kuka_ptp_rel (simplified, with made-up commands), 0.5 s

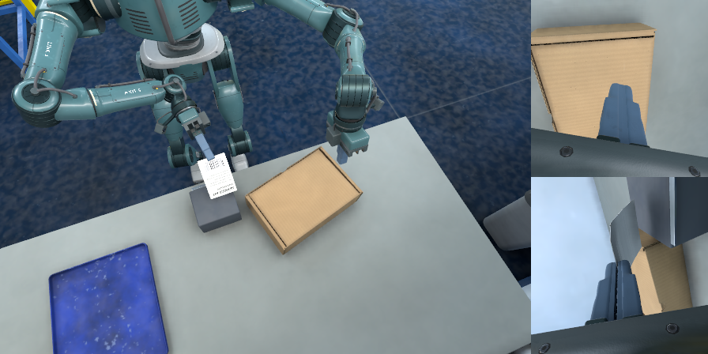R joints 87 16 -114 121 3 -85 23, 468 34 161, 90 27 -34, -35 -5 -94, 0. L joints 71 49 -53 79 66 -97 -61, 575 364 194, 23 3 -97, 97 12 23, 0. Torso joints 390. Base. Camera 883 95 876, -41 9 -91, 23 97 -1

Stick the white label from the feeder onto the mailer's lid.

R: PTP_REL {A1 0.75, A2 -14.29, A3 5.07, A4 -27.21, A5 9.33, A6 22.28, A7 -8.66}
R: GRIP(0.3)
L: PTP_REL {A1 -0.08, A2 0.06, A3 0.01, A4 0.07, A5 0.01, A6 0.06, A7 0.01}
L: GRIP(0.5)
